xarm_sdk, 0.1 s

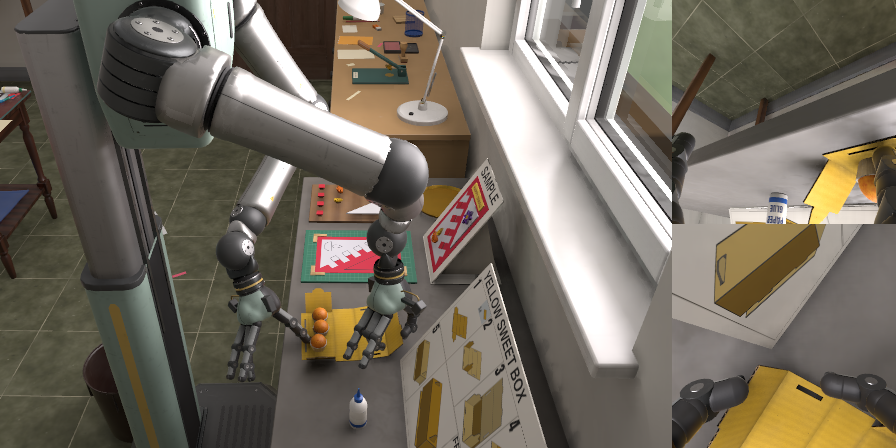R 428 -123 48, 8 -25 -96, -78 -61 10, 47, tips 0 -33 131, 23 102 129, 0 32 130, -23 102 129. L 192 -122 21, 34 -42 -84, 72 70 -6, 126, tips 0 77 145, 23 -103 129, 0 -74 147, -23 -103 129. Base. Camera 294 -986 963, 2 81 -58, 100 -3 -1
right.set_servo_cartesian([427.9, -123.1, 47.9, 174.1, -14.2, -50.6])
right.set_gripper_position(318)
right.move_thumb(0.0, -33.2, 130.5)
right.move_index(23.0, 102.5, 129.1)
right.move_middle(0.0, 31.7, 130.5)
right.move_ring(-23.0, 102.5, 129.1)
left.set_servo_cartesian([191.6, -121.8, 20.7, -176.0, 32.2, 136.3])
left.set_gripper_position(850)
left.move_thumb(0.0, 76.6, 144.6)
left.move_index(23.0, -102.6, 128.9)
left.move_middle(0.0, -74.0, 146.9)
left.move_ring(-23.0, -102.6, 129.1)
base.move(0.0, 0.0, 0.0)

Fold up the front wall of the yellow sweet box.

right.set_servo_cartesian([440.3, -122.8, 44.6, 173.9, -14.1, -50.4])
right.set_gripper_position(300)
right.move_thumb(0.0, -30.5, 130.4)
right.move_index(23.0, 103.0, 129.5)
right.move_middle(0.0, 32.5, 130.6)
right.move_ring(-23.0, 103.0, 129.5)
left.set_servo_cartesian([192.3, -121.9, 12.9, -173.4, 32.5, 137.2])
left.set_gripper_position(796)
left.move_thumb(0.0, 64.6, 149.6)
left.move_index(23.0, -103.4, 129.2)
left.move_middle(0.0, -73.9, 147.0)
left.move_ring(-23.0, -102.9, 128.9)
base.move(-0.2, -0.1, 0.0)
